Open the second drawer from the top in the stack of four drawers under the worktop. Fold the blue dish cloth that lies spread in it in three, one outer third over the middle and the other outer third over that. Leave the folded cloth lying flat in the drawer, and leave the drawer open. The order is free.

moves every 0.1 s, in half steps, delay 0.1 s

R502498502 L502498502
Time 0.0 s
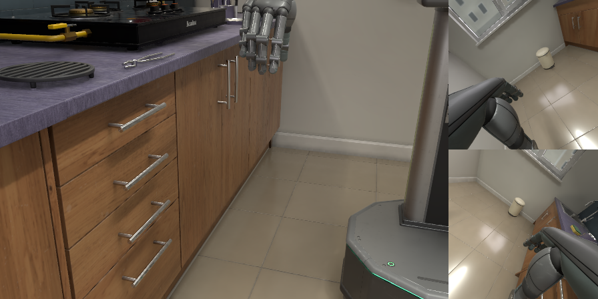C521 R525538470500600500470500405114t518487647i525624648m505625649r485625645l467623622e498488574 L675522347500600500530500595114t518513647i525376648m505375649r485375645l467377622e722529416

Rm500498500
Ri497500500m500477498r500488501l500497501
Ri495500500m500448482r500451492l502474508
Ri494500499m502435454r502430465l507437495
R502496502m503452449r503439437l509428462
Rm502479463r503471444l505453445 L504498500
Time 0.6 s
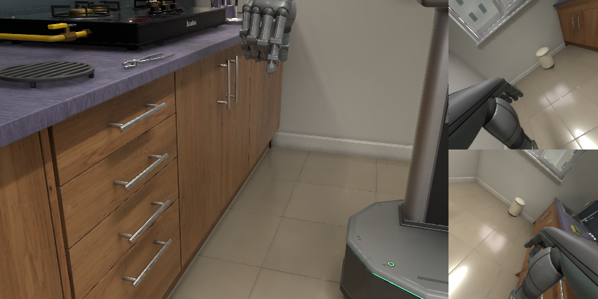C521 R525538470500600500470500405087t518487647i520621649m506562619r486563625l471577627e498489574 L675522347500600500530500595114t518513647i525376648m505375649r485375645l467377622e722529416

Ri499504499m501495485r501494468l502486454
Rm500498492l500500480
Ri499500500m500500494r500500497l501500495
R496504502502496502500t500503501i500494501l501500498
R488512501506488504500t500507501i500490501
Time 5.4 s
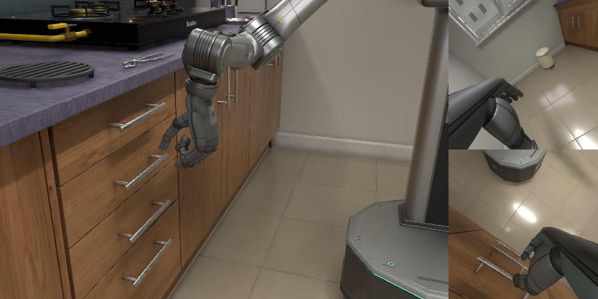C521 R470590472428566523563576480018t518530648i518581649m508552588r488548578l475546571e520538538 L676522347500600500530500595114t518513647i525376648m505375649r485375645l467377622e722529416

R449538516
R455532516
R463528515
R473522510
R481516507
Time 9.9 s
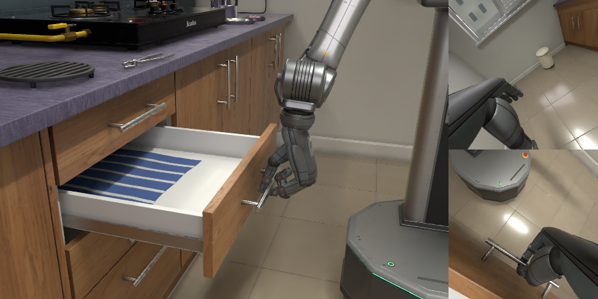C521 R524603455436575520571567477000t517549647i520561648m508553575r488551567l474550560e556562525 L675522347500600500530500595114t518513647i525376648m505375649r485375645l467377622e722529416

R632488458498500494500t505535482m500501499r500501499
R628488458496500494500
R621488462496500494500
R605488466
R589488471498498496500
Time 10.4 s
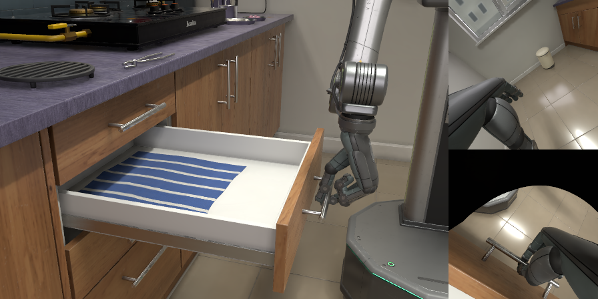C521 R552603446440578519574563476000t517551646i520561648m508554574r488551567l474550560e580567516 L676522347500600500530500595114t518513647i525376648m505375649r485375645l467377622e722529416

R566488479t506534482
R547488484i507465480
R527488490
R514488495
Rt506534482i507464479
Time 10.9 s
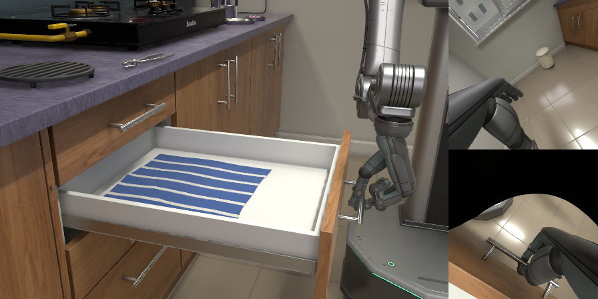C521 R565603442441579518575562476000t517551646i520562648m508554574r488551567l474550560e593567511 L676523347500600500530500595114t518513647i525376648m505375649r485375645l467377622e722529416

hold
hold
Rt503518492i503481491
Rt500501500i500499500
Rt500499500i499500500
Ri497500500
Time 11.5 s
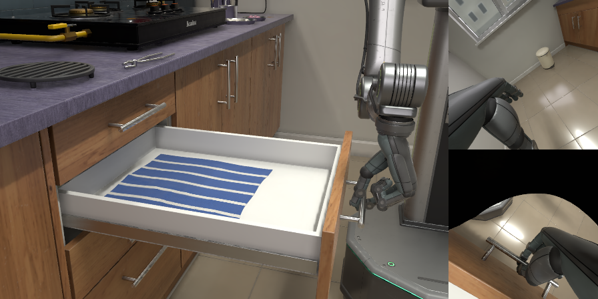C521 R565602442441579518575561476000t518550647i522564649m508554574r488551567l474550560e593567511 L676523347500600500530500595114t518513647i525376648m505375649r485375645l467377622e722529416

Rt500500499i499499499
Rt500500499
Rt500496499i499501498m500500501r500500501l500500501
Rt500490500i498507498m500500502r500500504l500499502
Rt501484501i498513498m500498508r500497507l501497506
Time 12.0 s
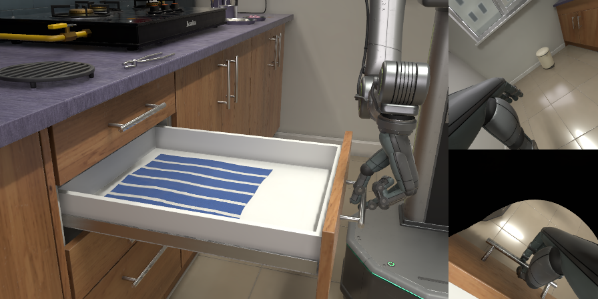C521 R566602442441579518575561476000t517546646i519568649m508554575r488551567l474550561e593567511 L676523347500600500530500595114t518513647i525376648m505375649r485375645l467377622e722529416

Rt501488501i498514499m500498509r500498504l501498504
Rt500494501i499507501m500499505r500498506l501498506
Rt500499501i500501502m500500503r500499506l501499505
R502496500498506500500m500500503
R506490498494514500500m500500503
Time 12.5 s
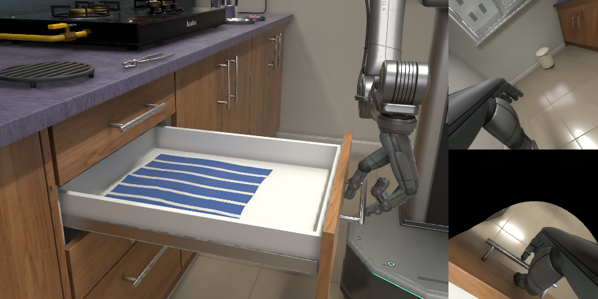C521 R566601441441579518575561476016t518532648i518581649m508552583r488548576l475546568e593567511 L676523347500600500530500595114t518513647i525376648m505375649r485375645l467377622e722529416

R510482497488522499500m499500503l500500501
R512476497484530499500i500499500m499500503l500500501
R514474497482534499500
R512470497480538498500m500500502
R508468499478538496500
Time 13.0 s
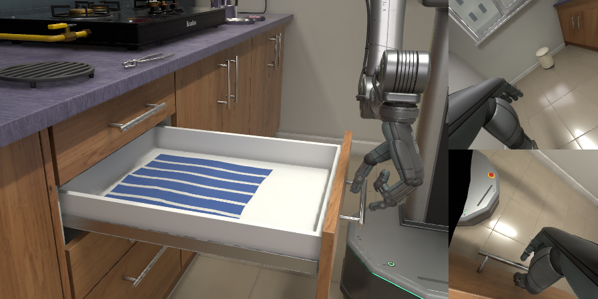C521 R569597441446582521569557455015t518533648i518580649m507552588r488548578l475546571e594567512 L676523347500600500530500595114t518513647i525376648m505375649r485375645l467377622e722529416

R504466498478538496500
R502466500478538496500
R502466500478538498500
R500468502478538498500
R498468502478538496500
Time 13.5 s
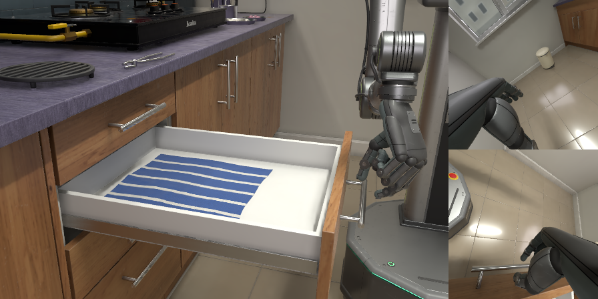C521 R570590440455587522552545427015t518533648i518580649m507552588r488548578l475546571e595568516 L676523347500600500530500595114t518513647i525376648m505375649r485375645l467377622e722529416

R492466501478538496500
R488466501478538494500
R482468503478538494500
R480468502476538494500
R478468504476538494500
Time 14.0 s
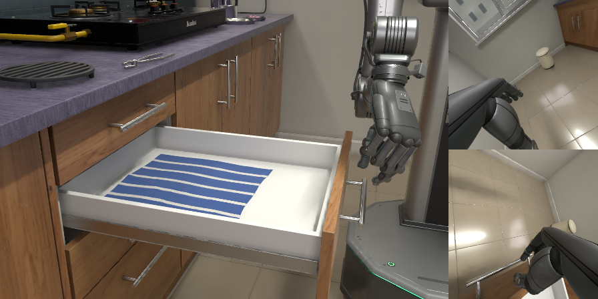C521 R568583440465592518528529409015t518533648i518580649m507552588r488548578l475546571e594569520 L676523347500600500530500595114t518513647i525376648m505375649r485375645l467377622e722529416

R478468504476538494500
R473470506478538494500
R467472507478538494500
R455478512480538494500t500496500i500503500
R440484519484538495500t500493500i500506500
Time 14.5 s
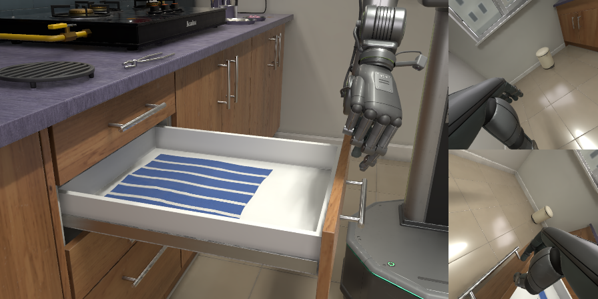C521 R562577440475596511500511401015t518533648i518580649m507552588r488548578l475546571e588570526 L676522347500600500530500595114t518513647i525376648m505375649r485375645l467377622e722529416

R422490528487540493500t500490500i500509500
R407496535489542491500t500489500i499511500
R398498540489542491500t500489500i499511500
R396500540491542491500t500488500i499511500
R396500540491542491500t500489500i500510500
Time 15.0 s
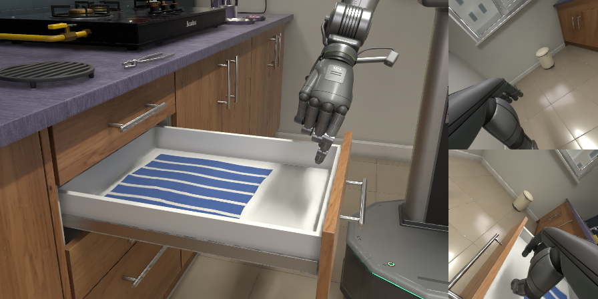C521 R543576447484598508469503405037t518518648i518594650m507552588r488548578l475546571e567567537 L676522347500600500530500595114t518513647i525376648m505375649r485375645l467377622e722529416

R396500540491544491500t500493500
R398500540491544491500
R398500542491542491500
R400500540491542491500
R403500538491542493500
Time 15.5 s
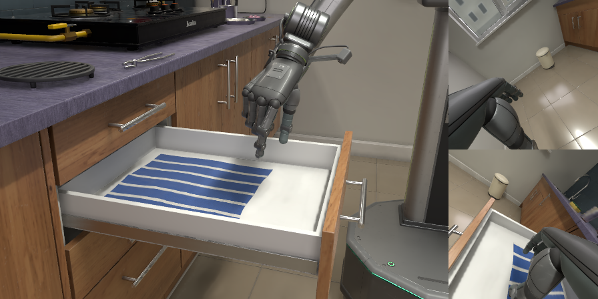C521 R520576455494600505439500421050t518509648i518602650m507552588r488548578l475546571e541555552 L676522347500600500530500595114t518513647i525376648m505375649r485375645l467377622e722529416

R413502535491544493500
R429506528492544495500
R448510520494544498500
R467516513498544500500
R481518509500544502500
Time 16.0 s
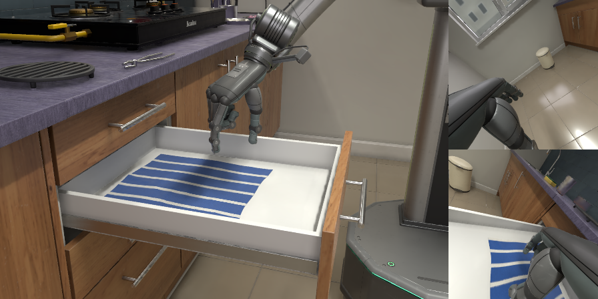C521 R503578461500600500416500446050t518509648i518602650m507552588r488548578l475546571e529545560 L676522347500600500530500595114t518513647i525376648m505375649r485375645l467377622e722529416

R487520507500544502500
R490520505500544502500
R488520505502544502500
R488520505502544500500
R488520503502544500500
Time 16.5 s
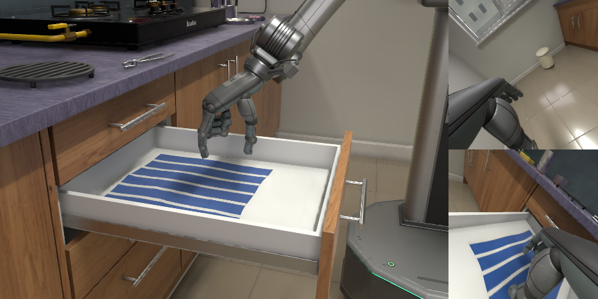C521 R499583463500600500402500478050t518509648i518602650m507552588r488548578l475546571e535551553 L676522347500600500530500595114t518513647i525376648m505375649r485375645l467377622e722529416

R488520505500544502500
R488520505500544502500
R488520505500544502500
R488520505502544502500
R490518505502540500500
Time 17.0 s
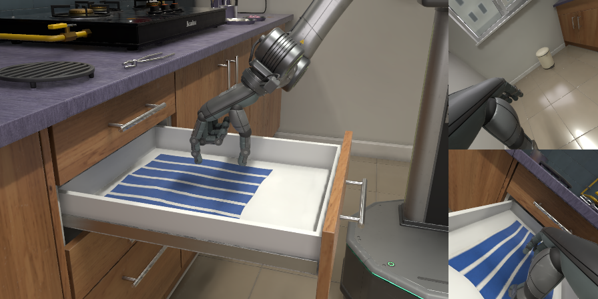C521 R496589464500600500401500513050t518509648i518602650m507552588r488548578l475546571e539554544 L676522347500600500530500595114t518513647i525376648m505375649r485375645l467377622e722529416

R492514505502534500500
R494508504500524500500
hold
hold
hold
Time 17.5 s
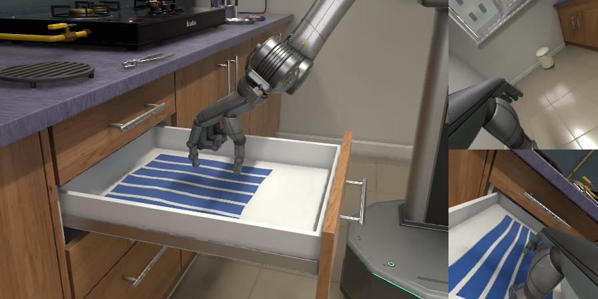C521 R494592464500600501406500533050t518509648i518602650m507552588r488548578l475546571e540555538 L676522347500600500530500595114t518513647i525376648m505375649r485375645l467377622e722529416

R502512500500500502500
R502526500
R504542500500502500500
R502544500
R504544500500502500500
R502538500
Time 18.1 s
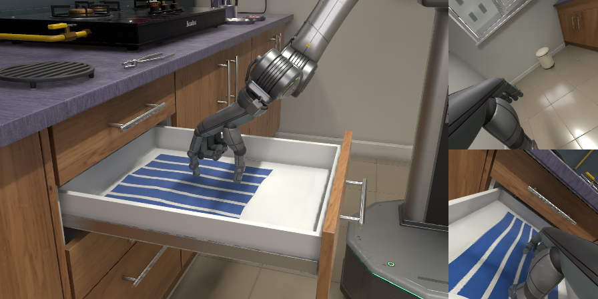C521 R495598464500600501406499534050t518509648i518602650m507552588r488548578l475546571e543557537 L676522347500600500530500595114t518513647i525376648m505375649r485375645l467377622e722529416

R502530502500502502500
R502520502
hold
R502506502
hold
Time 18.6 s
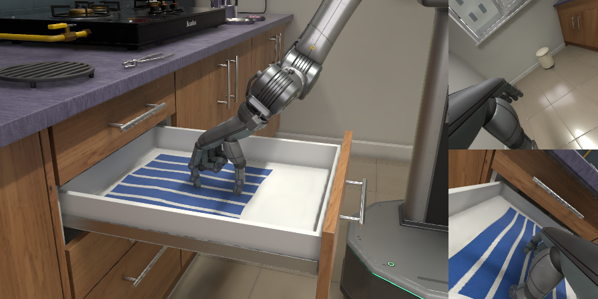C521 R495604464499600501406499535049t517510648i518602650m507552588r488548578l475546571e546558537 L676522347500600500530500595114t518513647i525376648m505375649r485375645l467377622e722529416

Rt501499500
hold
R504504500t501498500i500502500
R512504497t501496500i500504500
R523504492500498500500t501495500
R533504487500496500500i501504499
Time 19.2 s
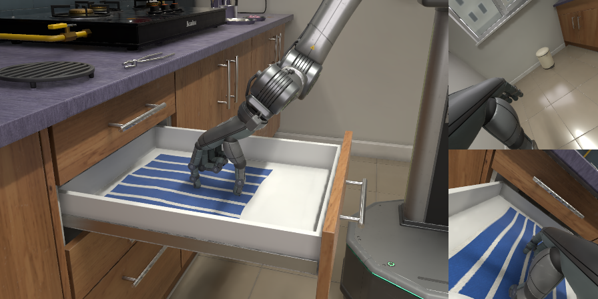C521 R495604464499600500406499535050t517510648i518603650m507552588r488548578l475546571e546558537 L676522347500600500530500595114t518513647i525376648m505375649r485375645l467377622e722529416

R540504481500496502500t501494500
R546504480500496502500t501493500
R550504478500494502500i499500500
R550502476i499499501
R550502476502494500500
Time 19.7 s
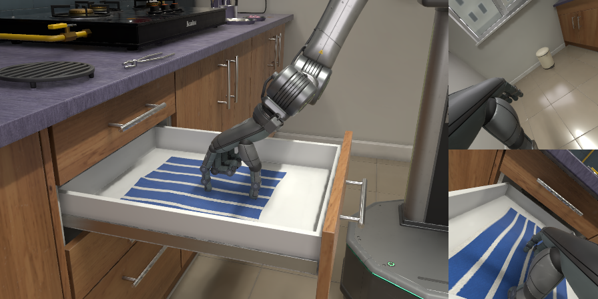C521 R503604460499600500405500532056t518505648i518607649m507552588r488548578l475546571e553561534 L676522347500600500530500595114t518513647i525376648m505375649r485375645l467377622e722529416

R550502476i500499500
R550502476502494502500t501500500i500499500
R548502476500494502500t500511500i501490500m500500498r500500498l500501498
R546502478t501520500i502481500m500500496r500500496l501500497
R540502481500496500500t501519499i502482499l501501497
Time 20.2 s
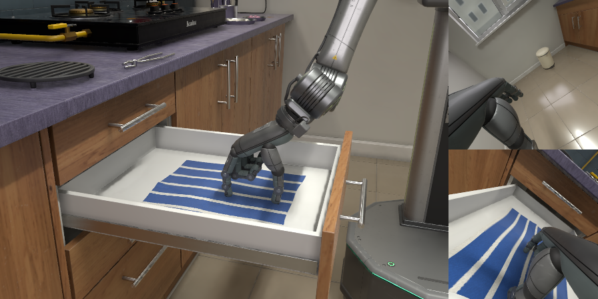C521 R514604454499600500404499528053t518507648i518604649m507552588r488548578l475546570e563565529 L676522347500600500530500595114t518513647i525376648m505375649r485375645l467377622e722529416

R533502485t502513499i501487499m500500496r500500497l501501497
R521502492t501508499i500492499m500500496r500500497l501501497
R510502497t500503500i499496500m500500496r500500497
Rm500500496r500501497l500500497
Rr500501497l500501498
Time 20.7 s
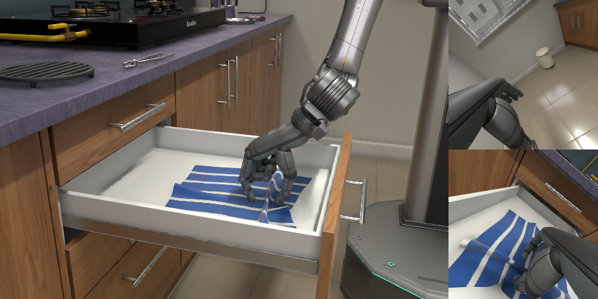C521 R520604451499600500403499526022t518528647i519584648m507552581r488548573l475548565e569566526 L676522347500600500530500595114t518513647i525376648m505375649r485375645l467377622e722529416

Rm500501499r500501499l500501499
Rm500500501l500500501
Rt500494501i500505501m500500503r500500502
R504500502t500484501i499515501m500499506l500500503
Rt500477501i499521501m500500507r500500502l500500504
R502502502t500479500i500520500m500500506r500500502
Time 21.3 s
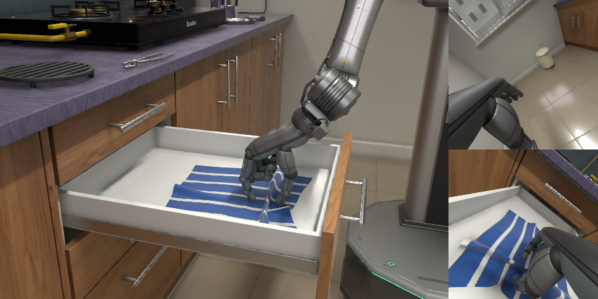C521 R520604451499600500403499526028t518524648i518588649m507552582r488549572l474548565e569566526 L676522347500600500530500595114t518513647i525376648m505375649r485375645l467377622e722529416

Rt500484500i500515499r500500502
Rt500489499i500509498r500500502l500500502
Ri500502499m500500501r500500502
Rt500499500i500499500r500499504l501498502
Rt500508500i500494501m500500499r500499502l501499501
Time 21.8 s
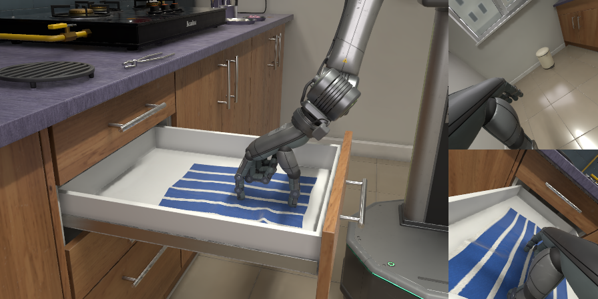C521 R520604451500600500403500526060t518502648i518609649m507552588r488549575l474548569e569566526 L676522347500600500530500595114t518513647i525376648m505375649r485375645l467377622e722529416

R502498502t501512501i501491501m500500496r500500497l501500497
R504498500i500493501r500500496
Rm500500496
Rt500504500i500498500m500500496r500501497l500500497
Rt500501500i500500499
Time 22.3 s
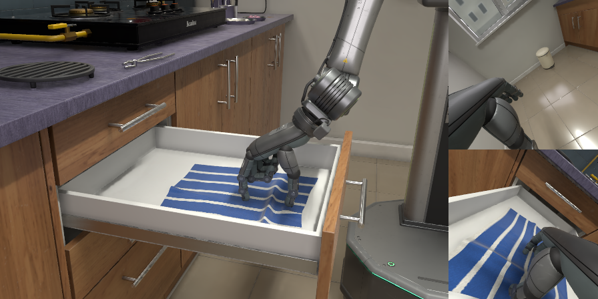C521 R521604451500600500403500526047t518511648i518600650m507552584r489548574l475548567e569566526 L676522347500600500530500595114t518513647i525376648m505375649r485375645l467377622e722529416

R500500502r499501499l500500499
Rt500502500i500499500m500500501r499500502l500500501
Ri500499500m500500502l500500502
Rm500500503r500499503l501499502
Rl501499502
Rm500500502r500500502
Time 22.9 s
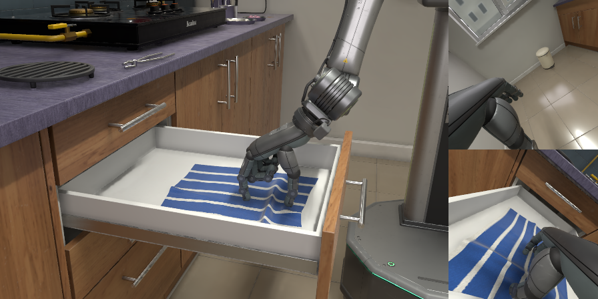C521 R521604451500600500403500526045t518512648i518599649m507552584r488548574l475547567e569566526 L676522347500600500530500595114t518513647i525376648m505375649r485375645l467377622e722529416

Rm500500502l500500501
Rr500500501l500500501
Rr500500501
R498500502500502502500
R496500502500504502500
R494500504m500500501
R492500503500506500500
R492500503500506500500
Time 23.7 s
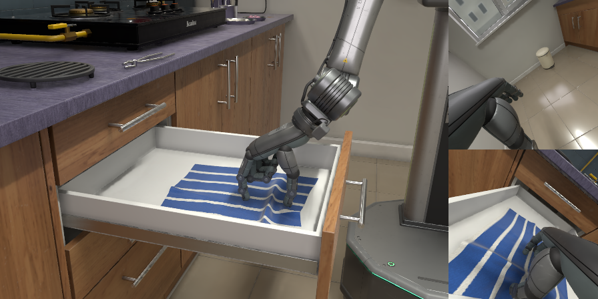C521 R520604451499600500404499527045t517512648i518599649m507552586r488548576l474546569e569566526 L676522347500600500530500595114t518513647i525376648m505375649r485375645l467377622e722529416

R492498501500508502500
R492498501502506502500r500500501
R492498501502506502500
R494498502500506500500
R494500502
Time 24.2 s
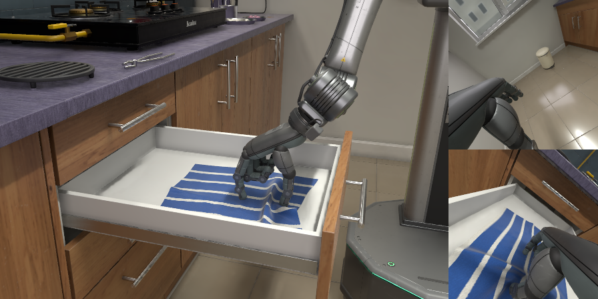C521 R519604451499600501405499532045t517512648i518599649m507552587r488548577l474547569e567566525 L676522347500600500530500595114t518513647i525376648m505375649r485375645l467377622e722529416

R496500502500504500500
hold
R500498502
hold
hold
hold
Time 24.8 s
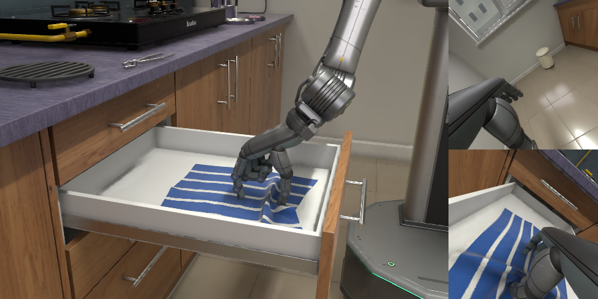C521 R518604451500600500406499535044t517513648i518599649m507552587r488548577l474547569e566565524 L676522347500600500530500595114t518513647i525376648m505375649r485375645l467377622e722529416

hold
R500500502
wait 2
R502500502500498500500
R506500502498494500500
R510500501498492498500
R514500499t500501500i500499500
R516498497500496498500
R518498497
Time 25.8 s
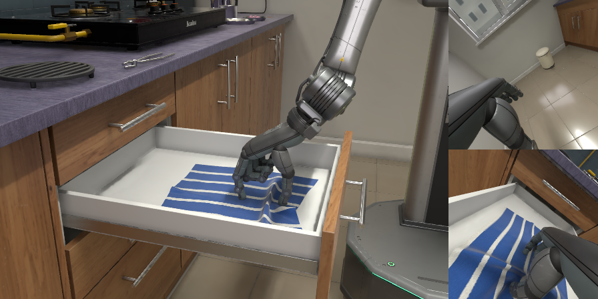C521 R519604451501600500405501531044t518514648i518599649m507552587r488548577l474547569e567566525 L676522347500600500530500595114t518513647i525376648m505375649r485375645l467377622e722529416

R516500497
R512498497
R502488494t500499500i499500500l500500501
R491476491t500497500i500502500m500500501r500500501
R473466484500498500500t500495500i500504500l500500502
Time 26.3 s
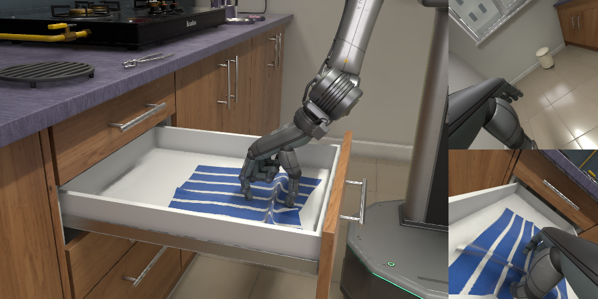C521 R522604450501600500405501530043t518514648i518598649m507552587r488548577l474546569e569566524 L676522347500600500530500595114t518513647i525376648m505375649r485375645l467377622e722529416

R460466479m500500501
R444474475500496502500m500500501l501500501
R434482471500496502500
R426490470500494502500
R422492468500494502500
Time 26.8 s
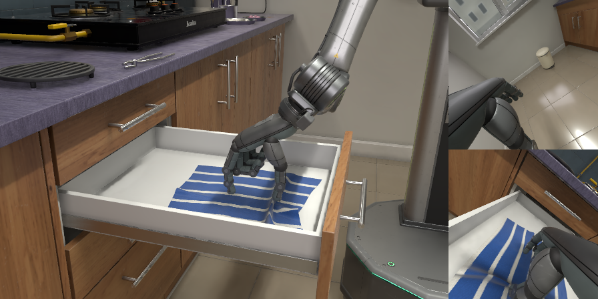C521 R512598445501600500404500528050t518510648i518602649m507552588r488548578l475546571e559562520 L676522347500600500530500595114t518513647i525376648m505375649r485375645l467377622e722529416

R422498470500494502500
R426502468500494502500
R434510473
R448516476
R463522483498498502500
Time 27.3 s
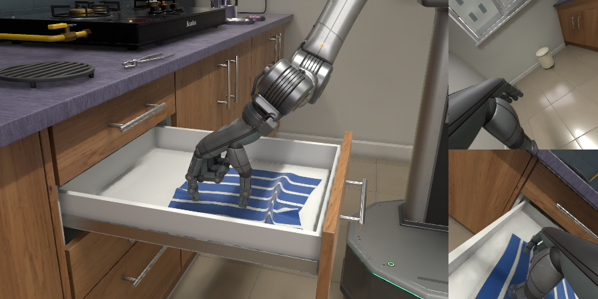C521 R495599438500600501403500524050t518509648i518602649m507552588r488548578l475546571e547554513 L676522347500600500530500595114t518513647i525376648m505375649r485375645l467377622e722529416

R479526490
R490524495
R496518498
R500510500500500502500
Rt500498500i500502500
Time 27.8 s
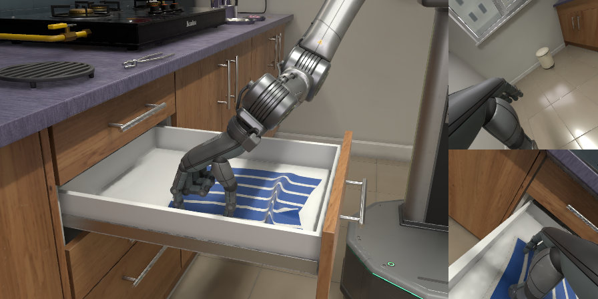C521 R489604435499600500403499523050t518509648i518602649m507552588r488548578l475546571e546552510 L676522347500600500530500595114t518513647i525376648m505375649r485375645l467377622e722529416

R500502504500502502500t501494500i500505500
R496502506500504502500t501490499i500508500
R493502509500506502500t501486499i500509500
R491502511500506500500t501487499
R491502511500508500500t501490499
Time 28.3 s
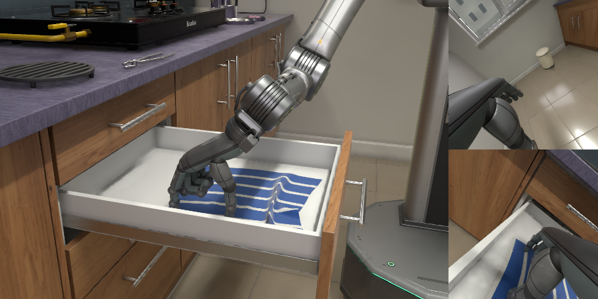C521 R488604435499600500403499525062t518501648i518610649m507552588r488548578l475546571e545552510 L676522347500600500530500595114t518513647i525376648m505375649r485375645l467377622e722529416

R489500513500508500500
R489500511502508502500t500498500i500502500
R489500513502508500500
R491498509500508500500t499502501i500502500
R493500509t499504501i500499500
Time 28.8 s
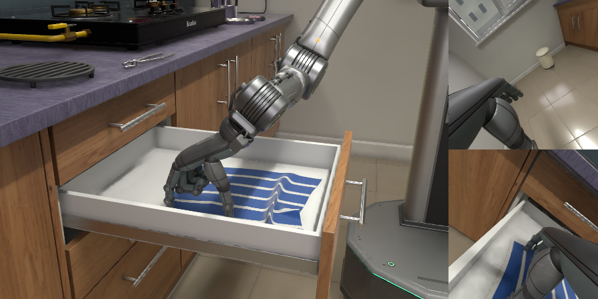C521 R486604437499600500405499531074t518491647i518613649m507552588r488548578l475546571e543551510 L676522347500600500530500595114t518513647i525376648m505375649r485375645l467377622e722529416

R496500506t500511502i500493501m500500499r500500499l500500499
Rt500518502i500486501m500500496r500500496l500500497
Rt501524502i501480501l501500497
Rt501518501i501485500m500500496l501501497
Rt501509500i501494500m500500496r500500497l501501497
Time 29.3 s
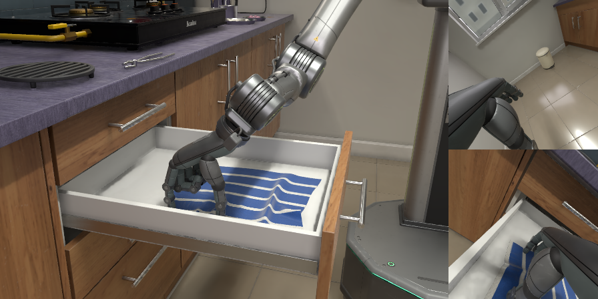C521 R484604438499600500406499533054t518505649i518601650m507552585r488548575l475547569e542550511 L676522347500600500530500595114t518513647i525376648m505375649r485375645l467377622e722529416

Rt500508498i500496498m500500496r500500497l501501497
Rm500500496r500500497l500500497
Rt500505499i500498499m500500496r500501497l500500497
Rt500506500i499497500m500501497l500501498
R502502504t500504500m500501500
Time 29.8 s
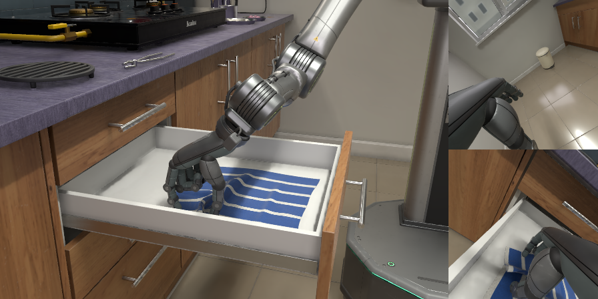C521 R484604438499600500406499533038t518515648i519591649m507552579r488548571l475547564e542550510 L676522347500600500530500595114t518513647i525376648m505375649r485375645l467377622e722529416

R502500504i500498500m500500502r500500501l500500501
R502492504t500499500i500503500m500500504r500500502
R500480502502500504500t500502500i500502500m500499506r499500504l501498503
R498466502502496506500i500502500m500500507r500500505l501497504
R494456502501494508500m500500506l501498504
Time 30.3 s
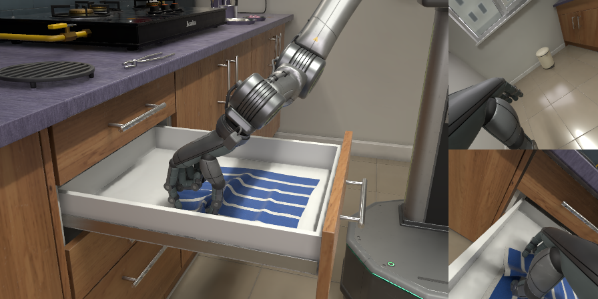C521 R484603439499600500406499533037t518517648i518591649m507552582r488549572l474547565e542551511 L676522347500600500530500595114t518513647i525376648m505375649r485375645l467377622e722529416

R486458505503490510500m500500504l500500502
R475466506503486514500r500500502l500500502
R467478507505484516500r499500502l500500502
R461486509505482518500l500500502
R459494507505484516500r500499502l500501501
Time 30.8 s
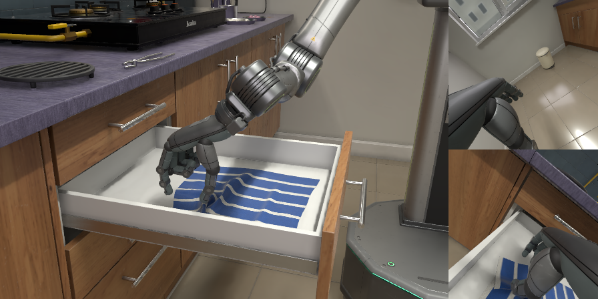C521 R480596440490599502404489525035t518519648i518592649m507552588r488549577l475545570e541550514 L676522347500600500530500595114t518513647i525376648m505375649r485375645l467377622e722529416

R461502509503484516500
R467512507503488512500
R477520508501490510500
R486524503
R494528502
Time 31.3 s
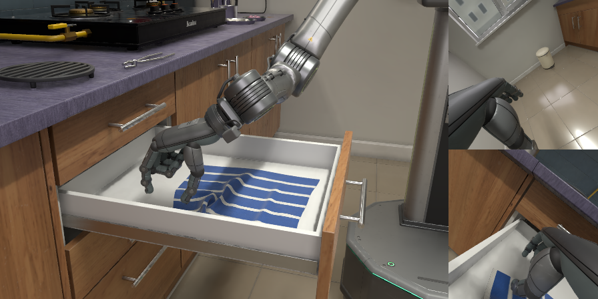C521 R471597441479598503403479514035t518519648i518592649m507552588r488548579l474546571e540551517 L676522347500600500530500595114t518513647i525376648m505375649r485375645l467377622e723529416

R500526500
R502520502
R502510502
hold
R496504506
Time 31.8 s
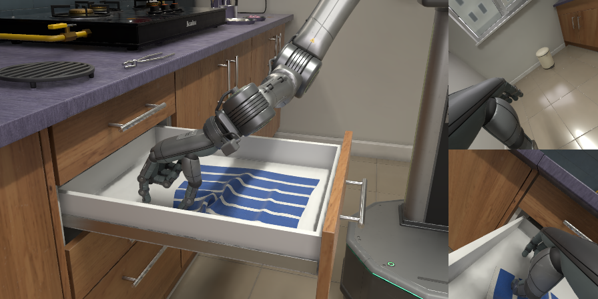C521 R470602441478597503403478513034t517520648i518592649m507552588r488548579l474546571e541552517 L676522347500600500530500595114t518513647i525376648m505375649r485375645l467377622e722529416

R491504507500502502500
R485504511500504502500
R481504515502506502500t501499500
R477504516502506500500
R474504518502506500500
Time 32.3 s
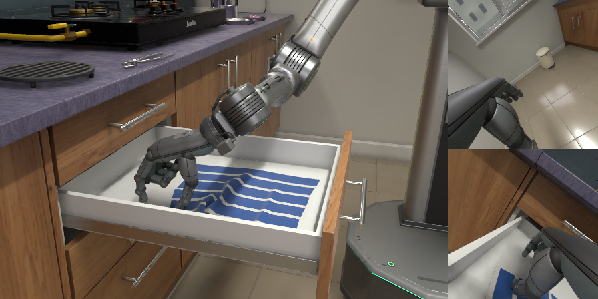C521 R468602442478597503404477514035t518519648i518592649m507552588r488548579l474546571e540551517 L676522347500600500530500595114t518513647i525376648m505375649r485375645l467377622e722529416

R474504518500506502500
R476504518500506502500
R476504518500506502500t499501501
R474504518502506502500
R474504518502506502500
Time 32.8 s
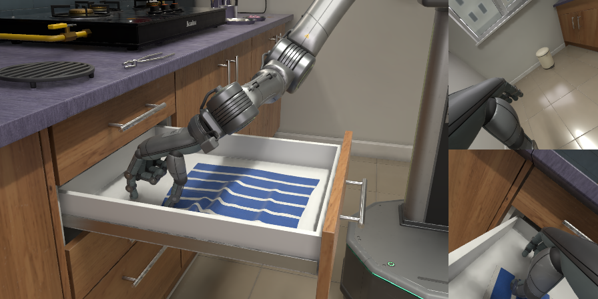C521 R462602445478598504404478518035t519519648i518592649m507552588r488548579l474546571e537549517 L676522347500600500530500595114t518513647i525376648m505375649r485375645l467377622e722529416

R477506516502506502500
R481506516
R485506515500504500500
R489506511
R493506507502502502500
